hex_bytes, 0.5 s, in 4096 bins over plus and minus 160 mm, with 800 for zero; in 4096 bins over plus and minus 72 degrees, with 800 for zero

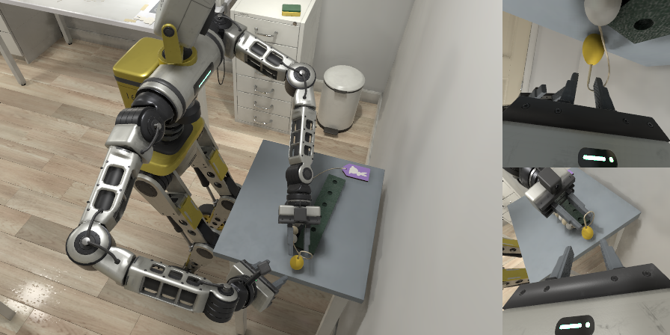R 58 903 407, 57 59 58, 72 -1 -70, 50. L 129 941 484, -4 47 -88, 100 0 -4, 30. Base. Camera 1021, 0 77 64, 100 0 0

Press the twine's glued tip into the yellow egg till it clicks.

8008008008008008008C17AA81954E800800800BAA800800800
